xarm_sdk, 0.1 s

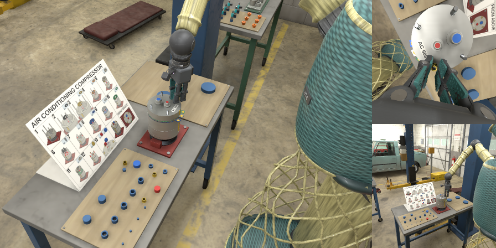R 580 -221 194, 1 0 -100, 53 -85 0, 17. Camera 567 762 991, -2 -72 -69, -100 -4 7
arm.set_servo_cartesian([580.4, -220.5, 194.2, 179.8, -0.7, 31.9])
arm.set_gripper_position(131)

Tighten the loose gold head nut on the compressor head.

arm.set_servo_cartesian([580.6, -221.0, 193.9, 179.5, -0.3, 57.4])
